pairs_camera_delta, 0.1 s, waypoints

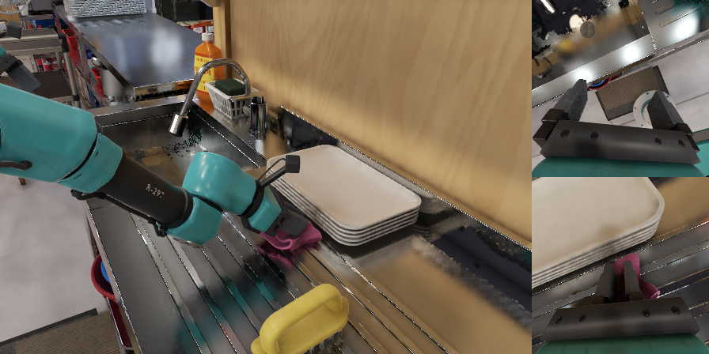R 56 84 770, 77 42 48, 26 47 -84, 15. L -500 -161 831, 51 67 54, -4 64 -76, 94. Camera 1337, 1 -87 -49

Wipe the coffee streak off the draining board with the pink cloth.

R: position x=-16 y=-12 z=+25 rotation rx=+0.2 ry=-1.7 rz=-0.8 grip=-6 | L: position x=+0 y=+0 z=+0
